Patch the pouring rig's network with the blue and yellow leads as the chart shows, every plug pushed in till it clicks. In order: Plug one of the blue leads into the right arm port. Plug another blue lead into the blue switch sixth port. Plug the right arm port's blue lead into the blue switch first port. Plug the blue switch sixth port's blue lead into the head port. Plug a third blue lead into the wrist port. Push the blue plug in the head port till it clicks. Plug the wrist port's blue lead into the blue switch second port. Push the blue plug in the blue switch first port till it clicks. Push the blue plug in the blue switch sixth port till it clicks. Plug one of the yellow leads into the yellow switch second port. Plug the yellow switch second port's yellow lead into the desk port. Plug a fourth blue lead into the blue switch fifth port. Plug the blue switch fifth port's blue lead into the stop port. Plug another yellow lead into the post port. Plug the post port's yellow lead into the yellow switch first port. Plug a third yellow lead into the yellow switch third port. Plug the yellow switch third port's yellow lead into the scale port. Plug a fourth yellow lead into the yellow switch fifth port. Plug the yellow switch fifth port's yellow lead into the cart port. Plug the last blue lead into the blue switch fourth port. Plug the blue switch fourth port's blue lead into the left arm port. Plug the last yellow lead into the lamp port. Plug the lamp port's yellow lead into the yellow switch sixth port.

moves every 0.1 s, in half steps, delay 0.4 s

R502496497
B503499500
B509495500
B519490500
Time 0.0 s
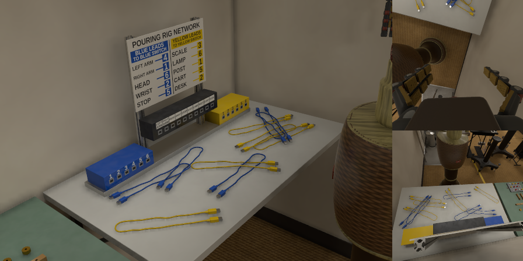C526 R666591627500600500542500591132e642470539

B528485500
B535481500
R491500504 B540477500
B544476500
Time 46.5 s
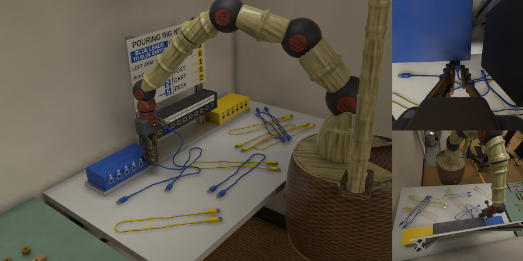C526 R447694599500600499565500576014e522557571

R488498511
R487498512501500504500
R487498512
R485498514
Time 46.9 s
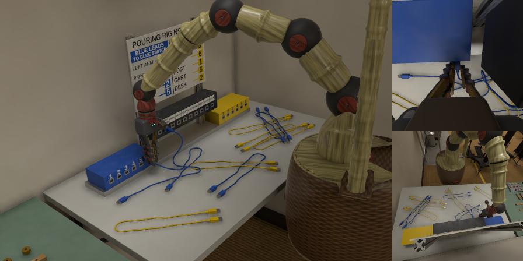C526 R447694600500600500565500576014e522557571

R485496514501498501500
R485496514
hold
hold
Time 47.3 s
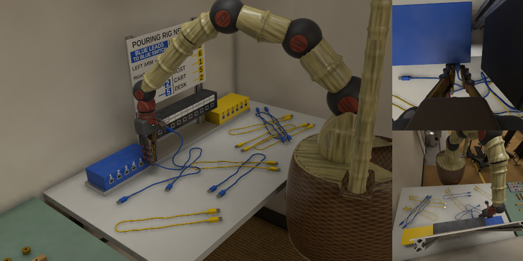C526 R446695600499600501565500576014e522558571

hold
hold
R488496511
R491496511
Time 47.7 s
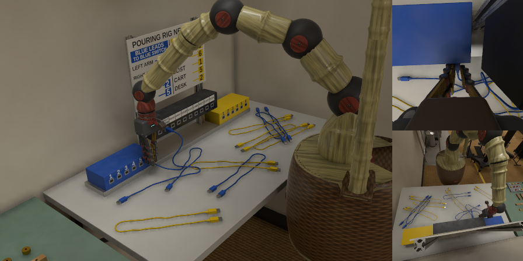C526 R446695600499600502565499576014e521558571

R496496507497500503500
R500496503
R504496499497500500500
R507494496496498498500
R510494493
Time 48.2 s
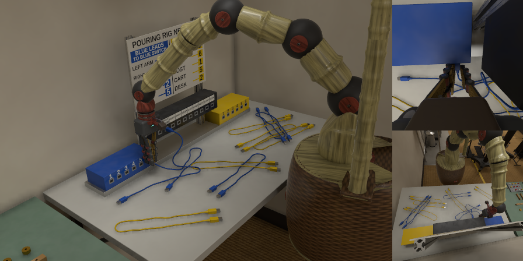C526 R446695600499600503565499576014e521558571

R513494493
hold
hold
hold
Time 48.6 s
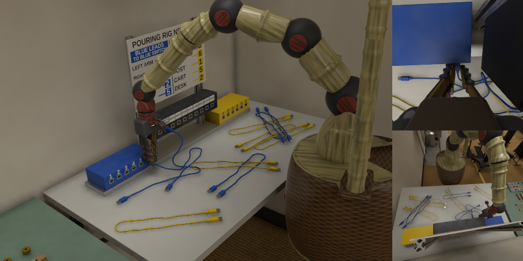C526 R446695600499600502565500576014e522557571

hold
R507496496499500499514
R507496496499500499507
hold
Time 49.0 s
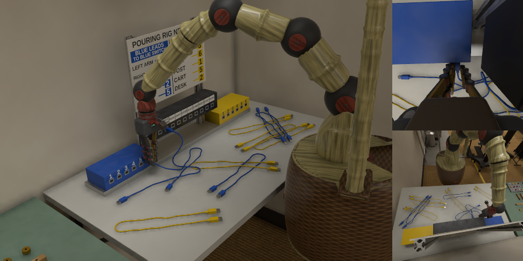C526 R446695600499600500565500576014e523556571

hold
hold
hold
hold
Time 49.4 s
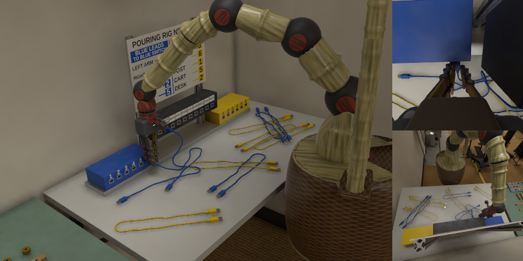C526 R447695600499600500565500576014e522556571

R503496500
hold
hold
hold
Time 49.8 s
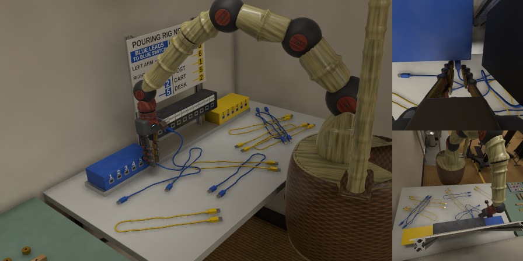C526 R447695599500600500565500576021e522557571

R504476499
R506458494500498500500
R498456477501486501500
R487474460500472500500
R477486450500464500500
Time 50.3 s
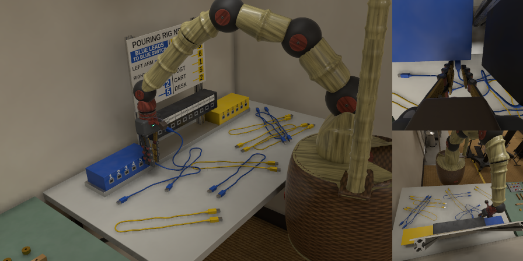C526 R447694599500600500565500576021e522556571

R476492451500462500500
R480496453500462500500
R481494457500462500500
R483494459499462501500
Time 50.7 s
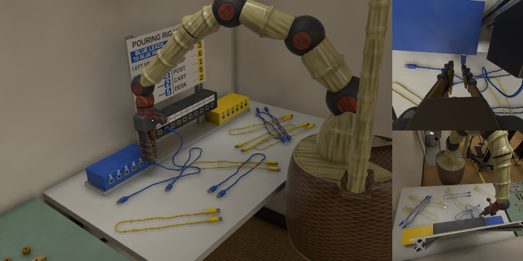C526 R445688593499600500554500584021e524552567

R483496459499462501500
R484500460500462500500
R483500461500462500500
R484502466500462500500
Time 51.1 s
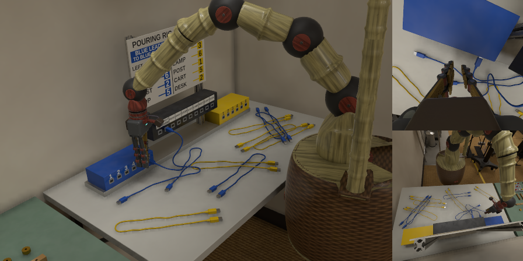C526 R441687584500600501530500595021e522553562

R484504466499462501500
R485508467499462501500
R485510470499462501500
R484512471500462500500
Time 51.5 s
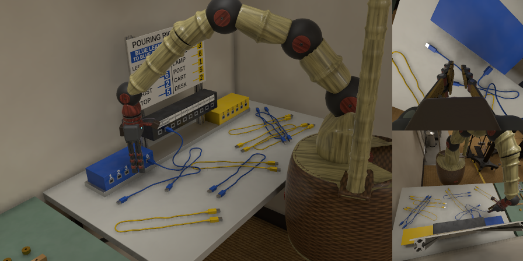C526 R437688575500600500503500600021e520554558

R485514473500462500500
R485516473500462500500
R487518474499462501500
R487518474499462501500
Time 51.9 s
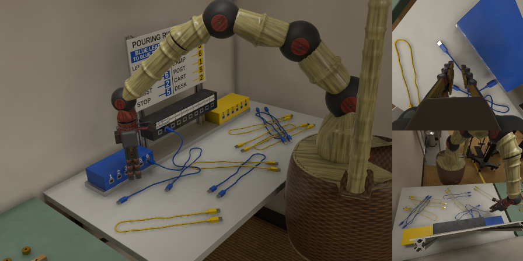C526 R433690568500600500476500597021e517557555

R486520477500464500500
R486524477500462500500
R485526478499464501500
R489524483499470501500
